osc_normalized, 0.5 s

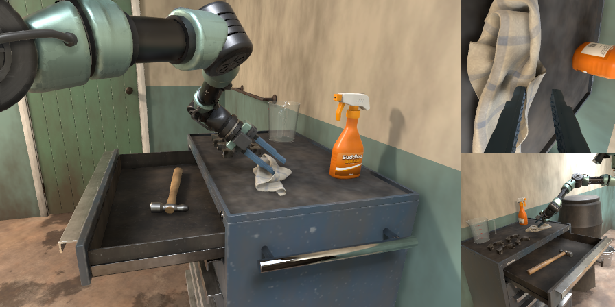R 507 395 146, 76 -20 -62, 59 -16 79, 28. Camera 205 -278 405, 24 92 -30, 97 -25 2

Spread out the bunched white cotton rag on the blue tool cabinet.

[0.007, -0.005, -0.001, 0.000, 0.000, 0.000, 0.93]
